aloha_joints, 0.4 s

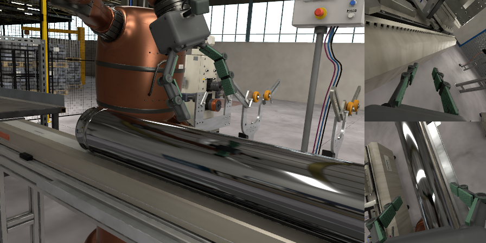R joints 78 73 -81 43 -57 68 -13, 737 -536 1034, 37 23 -90, -6 -96 -27, 138. L joints -26 7 -18 99 110 30 -66, 377 277 555, 83 31 -47, 52 -73 45, 47. Torso joints 405. Camera 1047 -1034 1115, -59 78 -19, 79 61 6
[-0.452, 0.128, -0.315, 1.722, 1.920, 0.527, -1.153, 0.34, 1.353, 1.275, -1.409, 0.742, -0.990, 1.190, -0.225, 1.00, 0.405]

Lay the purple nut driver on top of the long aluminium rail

[-0.655, 0.130, -0.277, 1.833, 1.923, 0.712, -1.316, 0.34, 1.352, 1.274, -1.409, 0.742, -0.990, 1.189, -0.225, 1.00, 0.405]
